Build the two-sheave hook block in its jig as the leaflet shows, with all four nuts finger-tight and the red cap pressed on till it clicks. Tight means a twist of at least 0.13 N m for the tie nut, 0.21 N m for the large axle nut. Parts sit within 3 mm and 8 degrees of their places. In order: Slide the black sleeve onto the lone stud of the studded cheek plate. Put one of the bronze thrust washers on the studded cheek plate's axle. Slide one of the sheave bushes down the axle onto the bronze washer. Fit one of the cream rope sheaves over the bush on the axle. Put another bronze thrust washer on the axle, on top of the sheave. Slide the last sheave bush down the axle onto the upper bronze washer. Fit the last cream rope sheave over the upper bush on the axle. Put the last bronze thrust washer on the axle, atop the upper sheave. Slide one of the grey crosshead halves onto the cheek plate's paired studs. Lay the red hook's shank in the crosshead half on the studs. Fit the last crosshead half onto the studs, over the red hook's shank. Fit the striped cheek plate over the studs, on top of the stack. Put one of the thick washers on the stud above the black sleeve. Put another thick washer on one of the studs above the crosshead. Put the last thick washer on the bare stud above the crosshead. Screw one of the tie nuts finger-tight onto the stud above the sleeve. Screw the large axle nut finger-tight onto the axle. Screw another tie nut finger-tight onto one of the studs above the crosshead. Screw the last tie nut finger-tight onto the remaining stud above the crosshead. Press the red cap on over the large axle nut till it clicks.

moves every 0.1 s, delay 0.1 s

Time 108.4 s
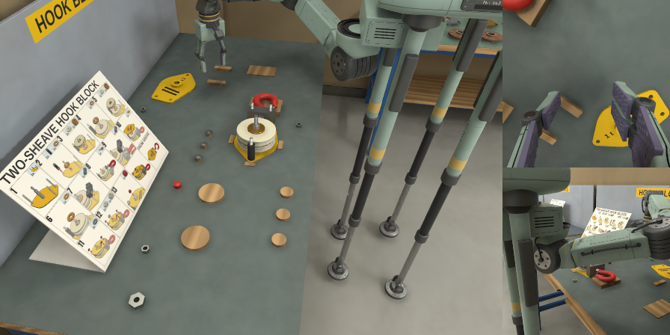C543 R468656557500600500412500453064e541616607

B514462501
B513464501
B512467500
B510470500
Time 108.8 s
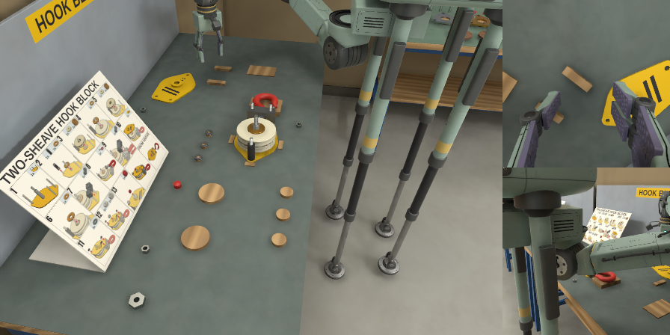C543 R465657574500600500412500453064e537616624

B509474500
B508478501
B507482501
B505487500
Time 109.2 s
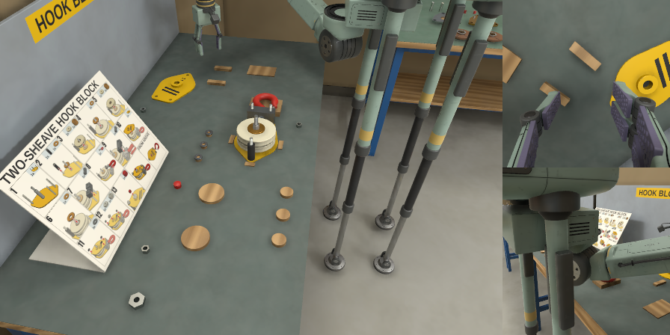C543 R463656585500600500412500453064e535616636

B503491500
hold
hold
hold
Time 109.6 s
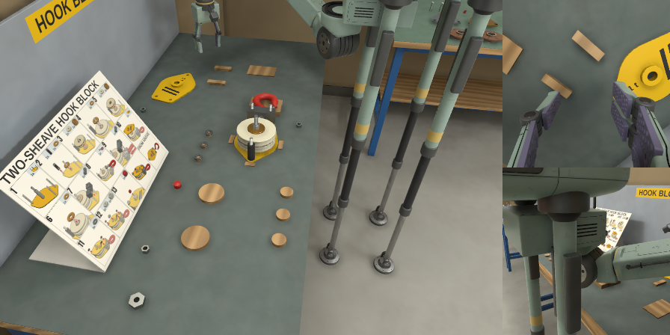C543 R462657590500600500412500452064e534616640

R492504495500495500500
R482510490500489500500
R470516484500482500500
R463520480500477500500
